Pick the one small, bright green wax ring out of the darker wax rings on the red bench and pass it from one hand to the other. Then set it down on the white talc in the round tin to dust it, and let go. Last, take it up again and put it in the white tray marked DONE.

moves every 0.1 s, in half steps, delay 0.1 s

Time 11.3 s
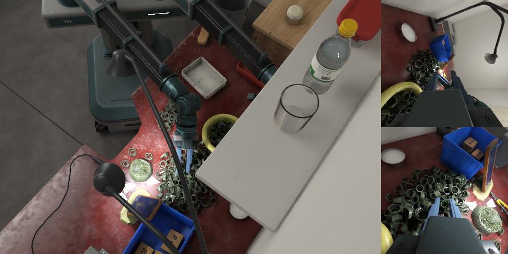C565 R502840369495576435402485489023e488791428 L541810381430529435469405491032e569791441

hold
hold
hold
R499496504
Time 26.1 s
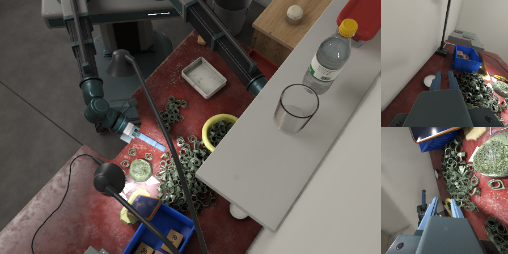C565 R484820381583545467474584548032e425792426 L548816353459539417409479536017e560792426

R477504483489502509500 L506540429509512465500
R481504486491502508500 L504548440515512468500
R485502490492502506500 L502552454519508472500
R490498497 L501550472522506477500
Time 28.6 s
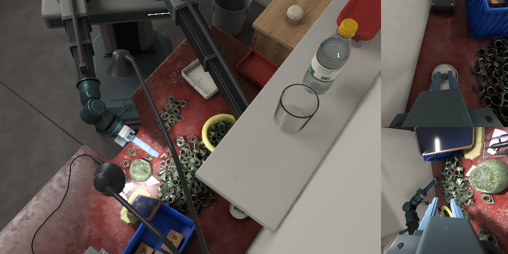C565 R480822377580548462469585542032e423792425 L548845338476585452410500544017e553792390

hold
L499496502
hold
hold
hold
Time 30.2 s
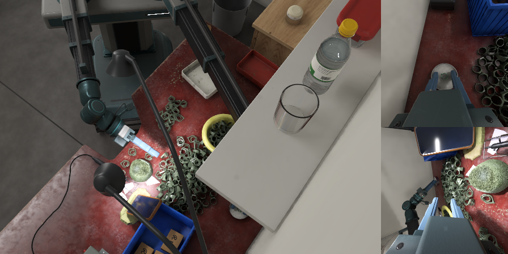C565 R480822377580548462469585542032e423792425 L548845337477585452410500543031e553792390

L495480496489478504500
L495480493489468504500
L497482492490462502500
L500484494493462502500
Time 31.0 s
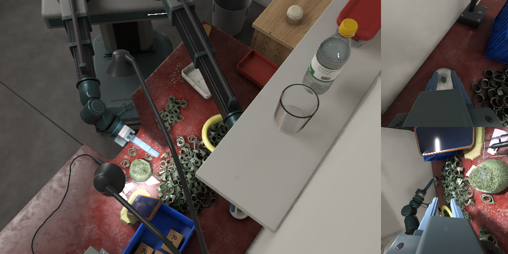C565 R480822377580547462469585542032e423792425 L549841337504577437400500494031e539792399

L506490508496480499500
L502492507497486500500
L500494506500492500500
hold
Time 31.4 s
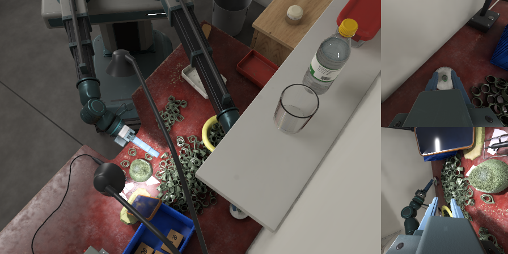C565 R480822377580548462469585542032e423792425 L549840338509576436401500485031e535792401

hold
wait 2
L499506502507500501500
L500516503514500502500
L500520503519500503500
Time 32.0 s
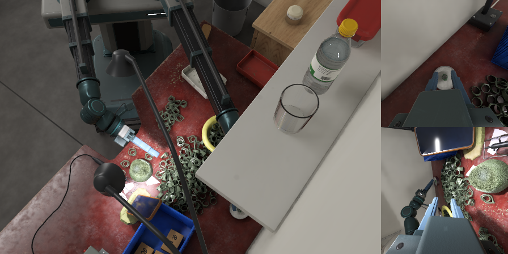C565 R480822377580548462469585542032e423792425 L549842338509580440401500485031e535792399

L500518503519500503500
L500512503514500502500
L500506503509500502500
hold
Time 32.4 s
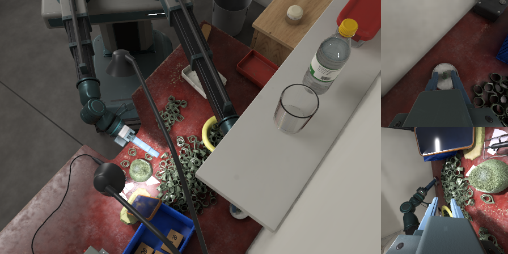C565 R480822377580548462469585542032e423792425 L550846338508585449401500485031e537792394

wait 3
L499494502500500500497
L499494502500500500508
hold
hold
L499496502500500500497
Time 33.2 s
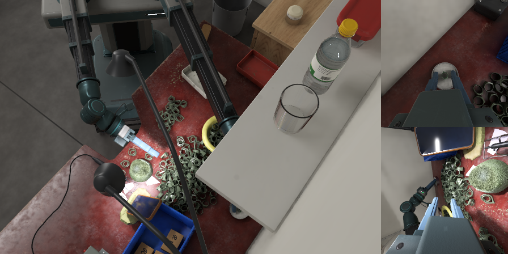C565 R480822377580548462469585542032e423792425 L550846338507586449401499485029e537792394

hold
hold
L499494502500500500497
hold
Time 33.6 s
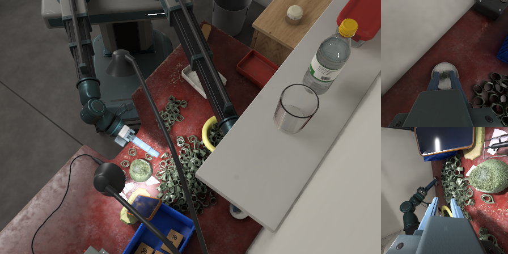C565 R480822377580548462469585542032e423792425 L550846338507586449401499485022e537792393

L499494502500500500497
hold
L499494502500500500497
hold
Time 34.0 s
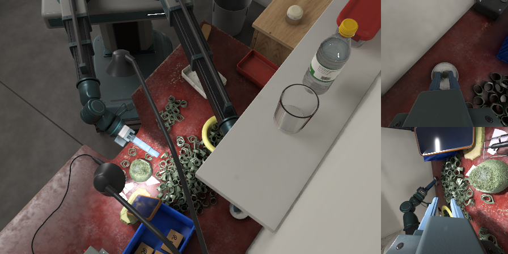C565 R480822377580548462469585542032e423792425 L550846338507586449401499485017e537792393

L499494502500500500497
hold
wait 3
L500486500491500498500
L500476500484500497500
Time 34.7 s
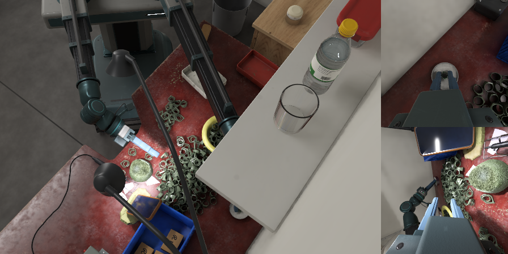C565 R480822377580548462469585542032e423792425 L550846338507585448401499485016e537792394

L499462504474500496500
L500450506467500495500
L499440510463502494500
L497436513463504494500
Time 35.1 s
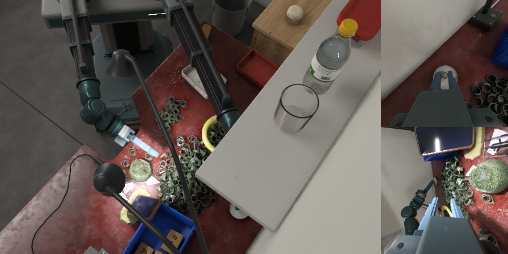C565 R480822377580547462469585542032e423792425 L550838338510573433401499485016e535792406

L496434523463506494500
L497436537466510494500
L499444565471518496500
L498456588477526499500
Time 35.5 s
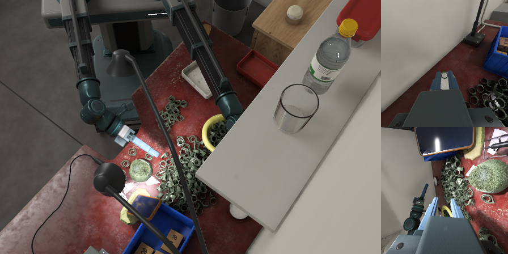C565 R480822377580547462469585542032e423792425 L549826345507554416400500491016e536792423

L495468601484530500500
L489476604490532499500
L485482606494530500500
L482488606496530502500
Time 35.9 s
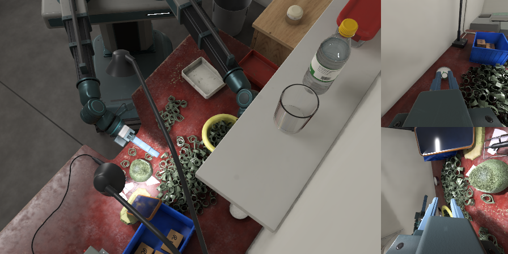C565 R480822377580547462469585542032e423792425 L548820366489545412401500513016e544792445

L480492606497530500500
L477494607499530502500
L474496607500528500500
L474498607500528500500
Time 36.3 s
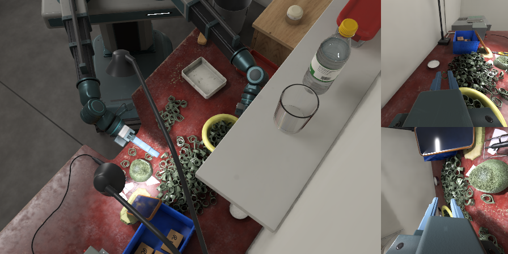C565 R480822377580547463469585542032e423792425 L544819388470544415406500533016e549792464

L471500607501528498500
L470502606503526500500
L468506607504526498500
L465510608505526497500
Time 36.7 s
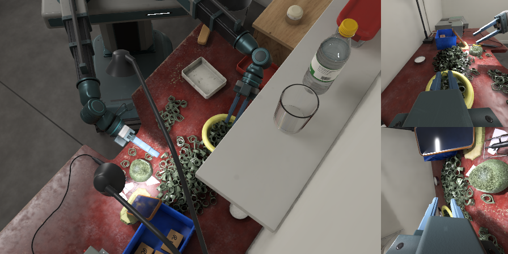C565 R480822377580547463469585542032e423792425 L538820411455544423414500551016e550792479

L464512606507526495500
L465516605510524495500
L467520606511524494500
L465524605511524491500
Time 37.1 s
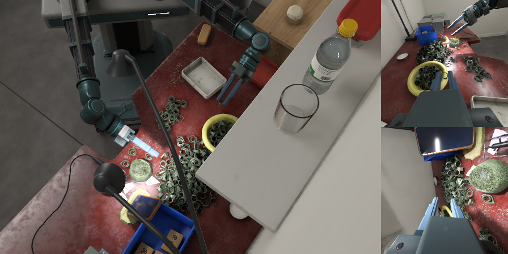C565 R480822377580548463469585542032e423792425 L531823433443549434424500565016e548792493

L468530604513524488500
L471536601516524485500
L477538588516522482500
L484536571514516483500
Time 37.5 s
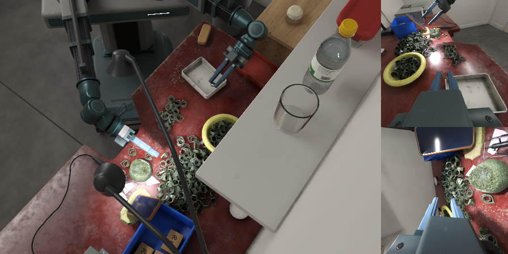C565 R480822377580548462469585542032e423792425 L525830455439560449436500577016e544792503

L492528552513512485500
L497520534509508489500
L498510517505504494500
hold
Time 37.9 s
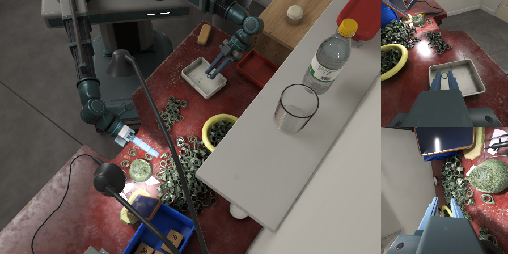C565 R480822377580548462469585542032e423792425 L524835464441569458442500582016e541792506

hold
hold
hold
L497508500504500495500
L496518499508500488500
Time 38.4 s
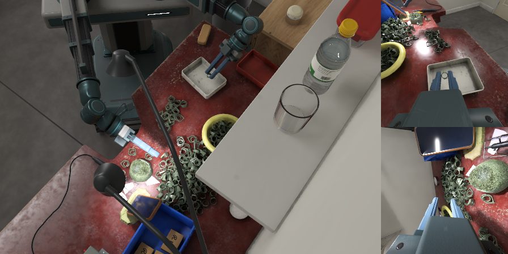C565 R480822377580548462469585542032e423792425 L524836464442571460443499582016e541792505

L493528499513502482500
L494534500514502478500
L496536502517500475500
L496532502515500476500
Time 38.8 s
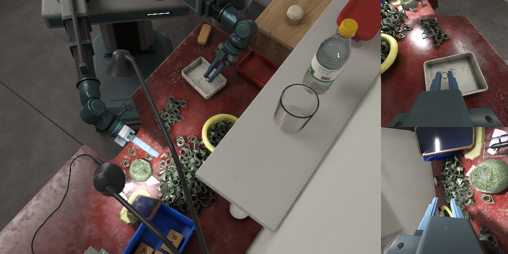C565 R480822377580548462469585542032e423792425 L523844464453582468443500582016e534792501

L496524502514500481500
L497516503510500485500
L500508503506500490500
L500504503
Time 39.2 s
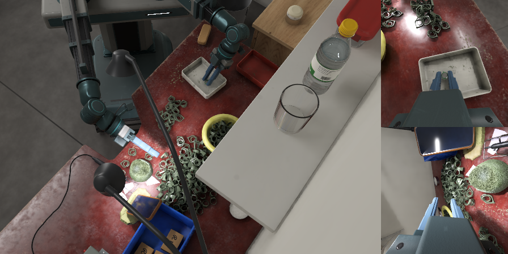C565 R480822377580548462469585542032e423792425 L522848464463589475443500582016e529792499

L500500503503500497500
hold
L499496502500500500500
L499496502
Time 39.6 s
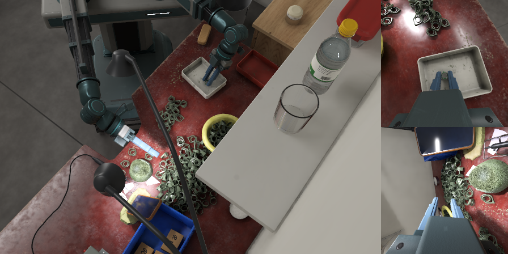C565 R480822377580548462469585542032e423792425 L522848464464590475443500582016e529792498

hold
L499500502501500498500
L499500502503500497500
hold
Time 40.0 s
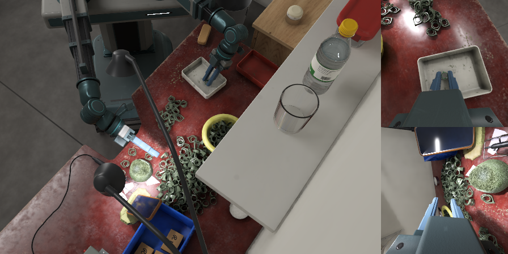C565 R480822377580547462469585542032e423792425 L522848464465590476443500582016e528792498

hold
R499498502 L499498502500500500516
hold
hold
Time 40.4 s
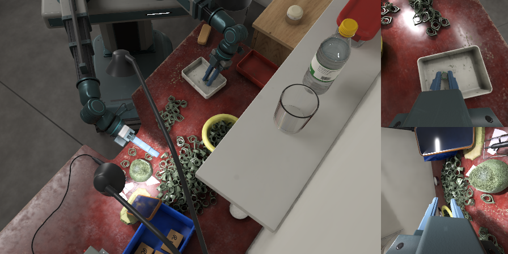C565 R480822377580548462469585542032e423792425 L522848464465590476443500582020e528792498

hold
hold
hold
hold
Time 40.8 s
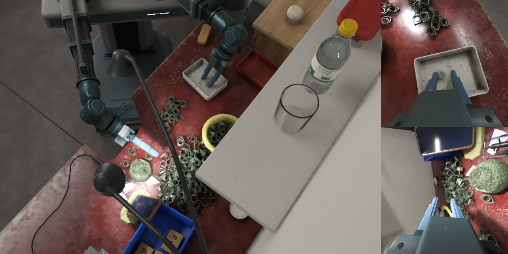C565 R480822377580548462469585542032e423792425 L522848464465590476443500582032e528792498

hold
L498492499496500505500
L497484497491500511500
L497472497486500519500
L498462499483500525500
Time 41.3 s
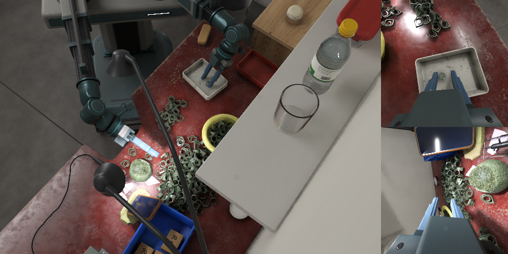C565 R480822377580548462469585542032e423792425 L522847464460587472443500582032e531792500

L500456500482500527500
L498450499479500527500
L499446502479500527500
L499446504481500528500
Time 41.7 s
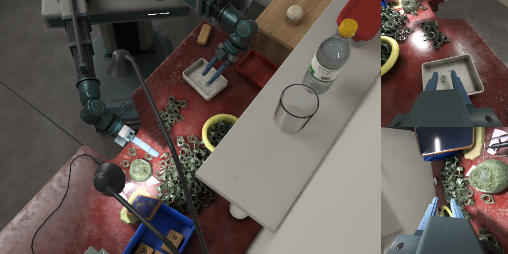C565 R480822377580548463469585542032e423792425 L522838463444573461443500582032e540792505

L500448506483500525500
L502454504485500521500
L502462504488500516500
L502472504492500512500
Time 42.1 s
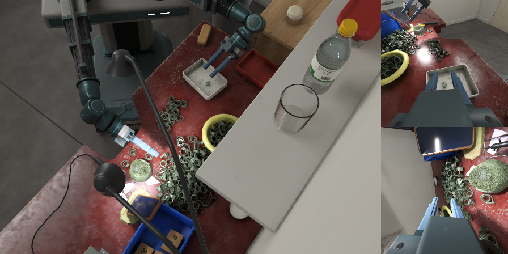C565 R480822377580548462469585542032e423792425 L522828464433558454443500582032e545792508

L500484503
hold
hold
hold
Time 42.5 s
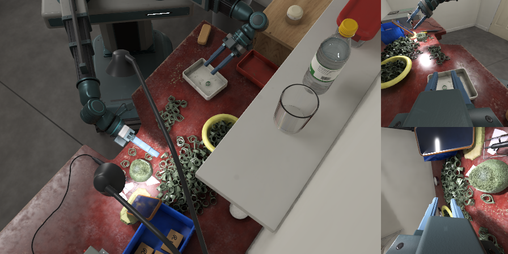C565 R480822377580548462469585542032e423792425 L523826464431554452443500582032e546792509

hold
hold
hold
hold
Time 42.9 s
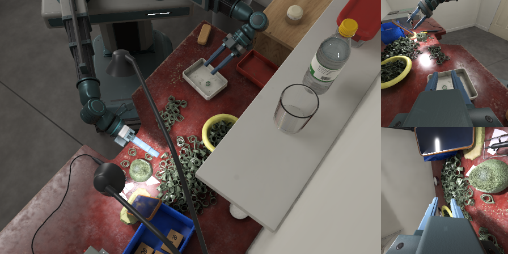C565 R480822377580548462469585542032e423792425 L523826464431554452443499582032e546792509

hold
hold
hold
hold
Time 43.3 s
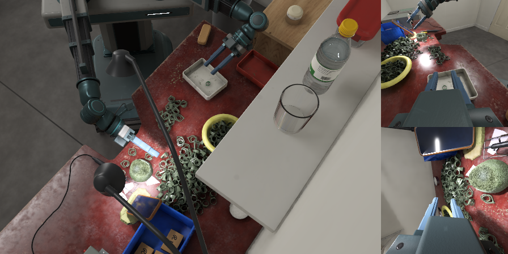C565 R480822377580548462469585542032e423792425 L523826464431554452443499582032e546792509

done
